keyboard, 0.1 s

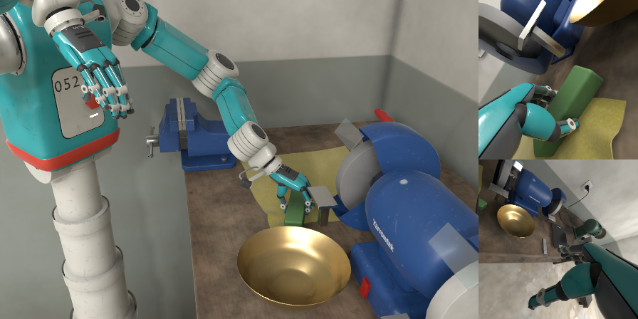R -165 186 487, 0 100 0, 81 0 -59, 63, tips 10 -8 81, 14 69 82, 3 70 83, -8 70 80, -19 69 68. L 111 476 665, 19 98 -8, -90 21 37, 28, tips 13 -11 82, 13 -49 83, 2 -48 82, -9 -47 80, -19 -47 72. Camera 492, 0 48 88, 100 0 0

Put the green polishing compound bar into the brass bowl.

L> a2 r6 w1 x15
